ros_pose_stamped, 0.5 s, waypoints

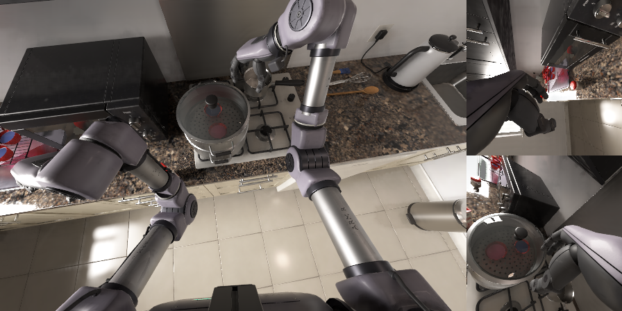R 587 -67 336, 0 0 -100, 63 77 0, 63, tips 15 8 125, 24 86 126, 5 86 126, -14 86 122, -36 86 110. L 300 384 331, -38 55 -75, -72 -68 -13, 42, tips 16 -18 124, 23 -75 125, 5 -76 125, -11 -40 66, -27 -37 60. Base. Camera 216 -3 699, 36 -2 -93, -6 -100 0
right_pose: {position: {x: 0.5868, y: -0.0668, z: 0.3357}, orientation: {x: 0.337, y: 0.942, z: 0.001, w: 0.001}}
right_gripper: {position: 0.0627}
right_thumb: {thumb_x: 0.0151, thumb_y: 0.0080, thumb_z: 0.1245}
right_index: {index_x: 0.0240, index_y: 0.0858, index_z: 0.1258}
right_middle: {middle_x: 0.0050, middle_y: 0.0855, middle_z: 0.1260}
right_ring: {ring_x: -0.0143, ring_y: 0.0858, ring_z: 0.1216}
right_little: {little_x: -0.0362, little_y: 0.0859, little_z: 0.1097}
left_pose: {position: {x: 0.3004, y: 0.3838, z: 0.3306}, orientation: {x: -0.867, y: 0.349, z: 0.297, w: 0.197}}
left_gripper: {position: 0.0424}
left_thumb: {thumb_x: 0.0155, thumb_y: -0.0180, thumb_z: 0.1239}
left_index: {index_x: 0.0230, index_y: -0.0751, index_z: 0.1253}
left_middle: {middle_x: 0.0050, middle_y: -0.0756, middle_z: 0.1252}
left_ring: {ring_x: -0.0113, ring_y: -0.0404, ring_z: 0.0660}
left_little: {little_x: -0.0270, little_y: -0.0374, little_z: 0.0596}
base: {forward: 0.0000, left: 0.0000, turn_left: 0.000}

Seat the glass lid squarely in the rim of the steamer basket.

right_pose: {position: {x: 0.5876, y: -0.0732, z: 0.3371}, orientation: {x: 0.345, y: 0.939, z: 0.000, w: 0.000}}
right_gripper: {position: 0.0626}
right_thumb: {thumb_x: 0.0152, thumb_y: 0.0081, thumb_z: 0.1246}
right_index: {index_x: 0.0237, index_y: 0.0858, index_z: 0.1258}
right_middle: {middle_x: 0.0050, middle_y: 0.0861, middle_z: 0.1260}
right_ring: {ring_x: -0.0141, ring_y: 0.0860, ring_z: 0.1216}
right_little: {little_x: -0.0357, little_y: 0.0859, little_z: 0.1097}
left_pose: {position: {x: 0.3003, y: 0.3839, z: 0.3307}, orientation: {x: -0.866, y: 0.348, z: 0.298, w: 0.198}}
left_gripper: {position: 0.0428}
left_thumb: {thumb_x: 0.0150, thumb_y: -0.0175, thumb_z: 0.1239}
left_index: {index_x: 0.0231, index_y: -0.0745, index_z: 0.1253}
left_ring: {ring_x: -0.0115, ring_y: -0.0403, ring_z: 0.0661}
left_little: {little_x: -0.0272, little_y: -0.0380, little_z: 0.0591}
base: {forward: -0.0001, left: 0.0000, turn_left: 0.000}
